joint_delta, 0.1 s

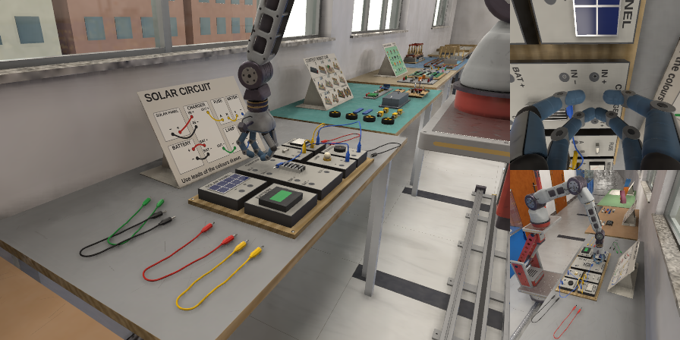R joints 8 64 94 -17 22 7, 682 -110 74, 1 -11 -99, 100 1 1, 22, tips 18 -20 131, 18 18 128, -18 5 144, -18 -5 145. Torso joints 626. Base. Camera 128 772 451, 51 -78 -37, -84 -54 -1

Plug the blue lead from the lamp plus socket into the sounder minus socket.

R526492515531494445501t500499500i500499500m500497499r500502499
